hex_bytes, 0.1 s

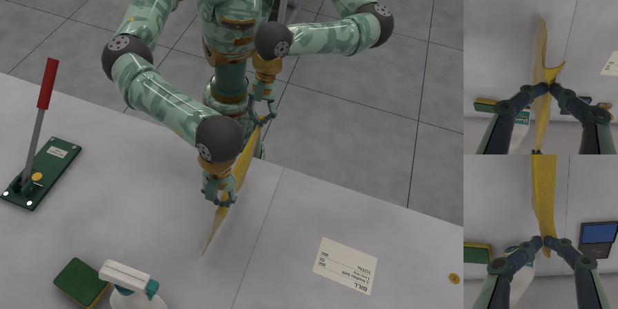R 2 594 333, 0 100 -1, 93 0 -36, 0, tips 0 -3 97, 0 7 97. L 75 596 522, -9 97 -23, 93 0 -36, 0, tips 0 12 96, 0 1 96. Camera 825, 3 81 59, 100 -4 0

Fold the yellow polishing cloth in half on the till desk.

7FF7468A9800800800FF48008008008008008008217458A48007A8800FFF800800800800800800
